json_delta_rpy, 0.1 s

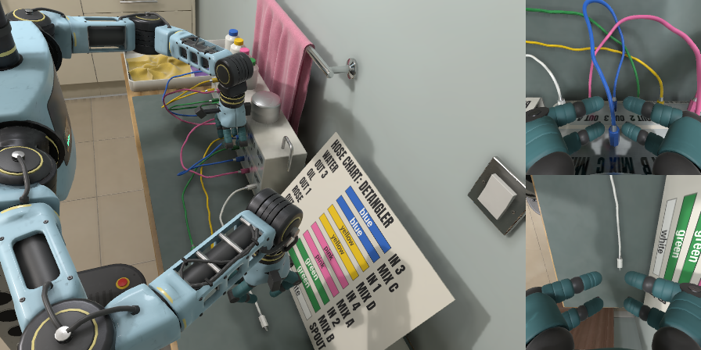R 417 -384 910, 0 0 -100, 100 0 0, 24, tips 19 -20 109, 19 20 109, -19 20 109, -19 -20 109. L 489 54 900, 0 0 -100, 3 100 0, 20, tips 19 18 109, 19 -18 109, -19 -18 109, -19 18 109. Base. Camera 224 -723 1590, 31 65 -69, 93 -34 10

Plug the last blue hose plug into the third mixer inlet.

{"left": {"grip": 0.10, "thumb": {"thumb_x": 0.0, "thumb_y": -2.5, "thumb_z": 0.0}, "index": {"index_x": 0.0, "index_y": 2.6, "index_z": -0.1}, "middle": {"middle_x": 0.0, "middle_y": 2.4, "middle_z": 0.0}, "ring": {"ring_x": 0.0, "ring_y": -2.4, "ring_z": 0.0}}}
